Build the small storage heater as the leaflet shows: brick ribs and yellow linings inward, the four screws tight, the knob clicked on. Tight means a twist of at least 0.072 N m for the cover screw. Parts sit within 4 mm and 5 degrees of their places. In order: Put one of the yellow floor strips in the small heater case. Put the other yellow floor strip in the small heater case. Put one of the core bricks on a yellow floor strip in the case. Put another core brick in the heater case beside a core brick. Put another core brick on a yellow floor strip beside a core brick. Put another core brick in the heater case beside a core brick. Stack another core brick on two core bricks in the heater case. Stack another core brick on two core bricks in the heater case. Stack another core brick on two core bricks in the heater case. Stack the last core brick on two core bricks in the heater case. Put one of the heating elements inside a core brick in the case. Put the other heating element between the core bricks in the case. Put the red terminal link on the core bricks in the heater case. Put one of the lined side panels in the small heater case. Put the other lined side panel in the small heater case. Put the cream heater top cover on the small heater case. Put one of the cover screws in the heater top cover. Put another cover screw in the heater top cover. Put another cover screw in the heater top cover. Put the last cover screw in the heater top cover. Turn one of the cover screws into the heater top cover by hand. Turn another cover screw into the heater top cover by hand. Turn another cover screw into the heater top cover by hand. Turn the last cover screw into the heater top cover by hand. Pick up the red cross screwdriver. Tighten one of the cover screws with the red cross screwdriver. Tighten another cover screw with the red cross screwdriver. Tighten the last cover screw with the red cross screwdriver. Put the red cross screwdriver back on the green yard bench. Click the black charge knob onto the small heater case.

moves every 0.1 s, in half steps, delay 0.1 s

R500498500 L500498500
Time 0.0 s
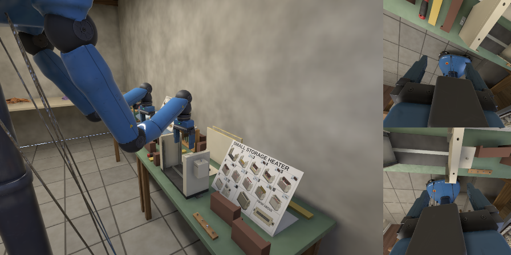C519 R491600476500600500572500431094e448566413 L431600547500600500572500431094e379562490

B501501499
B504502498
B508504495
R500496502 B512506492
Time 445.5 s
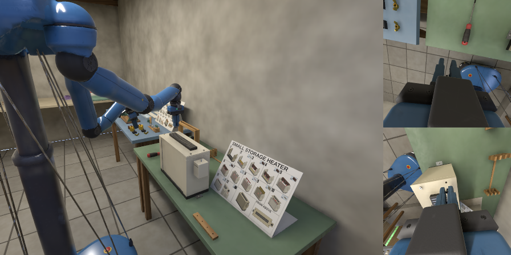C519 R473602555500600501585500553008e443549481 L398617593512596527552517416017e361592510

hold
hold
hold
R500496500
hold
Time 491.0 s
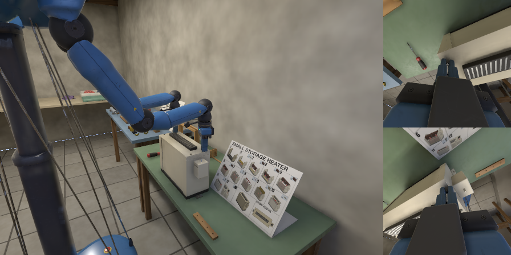C519 R517612486501600500509500400008e452556438 L473612556500600501488501401008e401556522

R496496499500610502500 L502494500500610498500
R496496499500608500500 L502494498498608498500
R496496501500608500500 L502494498500608500500
R496496501500610502500 L502494498500610500500
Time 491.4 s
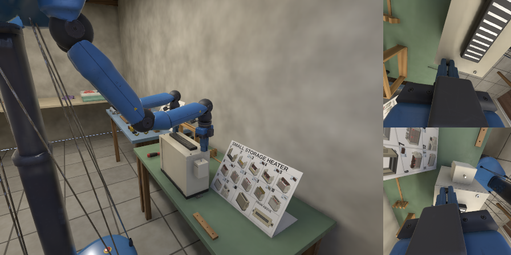C519 R517612486501600500432500427008e452556438 L473612556500600500418500442008e401556522

R498494500500610502500 L502494498500610500500
R498494500500608500500 L502494498498608498500
R498494500500608500500 L502494498498608500500
R498494500502608500500 L500494498500610500500
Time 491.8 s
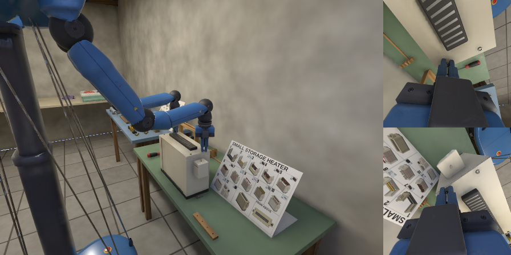C519 R516612486500600499400500502008e452556439 L473612556500600500402500522008e401556522

R498494500502600500500 L500494498500602498500
R500494500500562500500 L500494498500562498500
R500494500500522500500 L500494498500522500500
hold
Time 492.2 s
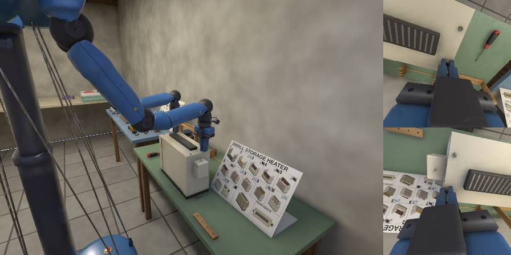C519 R516612486499600500423500564008e452556438 L473612556500600500438500579008e401557522

hold
R500494500500500500514 L500494498498500500514
R500494500500500500512 L500494498498500500512
hold
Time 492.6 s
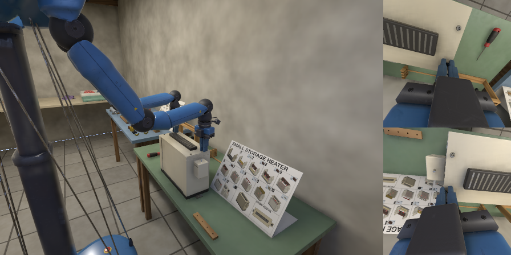C519 R516612486499600500425500566008e452556439 L473612556500600500440500580008e401556522

hold
hold
hold
R500496500500492500500 L500496500500492500500
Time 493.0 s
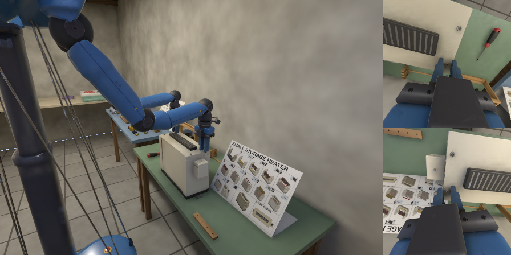C519 R516612486499600500424500566020e453556439 L473612555500600500440500580020e401556522

R500496500500454500500 L500496502500452500500
R500496500500412500500 L500496502500412500500
R498496500500394500500 L500496500500396500500
R498496500500392500500 L498494498502392500500
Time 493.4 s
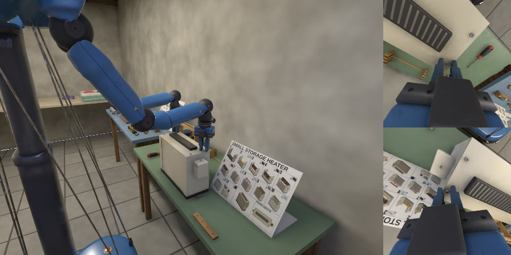C519 R516612486500600499403500526020e453556439 L473612556500600500411500545020e401556522

R500496498500392500500 L498494498502390500500
R500494498500392500500 L500496500500392500500
R500494500500390500500 L500496500500392500500
R500496500500390500500 L500496500500390500500
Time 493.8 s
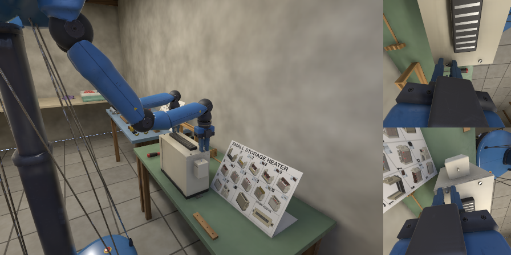C519 R516612486500600499416500446020e452556439 L473612555500600500406501465020e401556522

R500496500500392500500 L500496500500390500500
R500496500500392500500 L500494500500392500500
R500494500500390500500 L500494500500392500500
R500494500500392500500 L500496500500392500500
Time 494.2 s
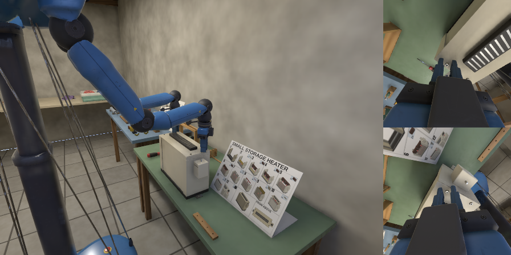C519 R516612486501600500484500401020e452556438 L473612556500600501464501407020e401556522

R500496500500392500500 L498496500500390500500
R500496500500392500500 L498494500500390500500
R498496500500392500500 L500494500500392500500
R498494500500390500500 L500496500500392500500
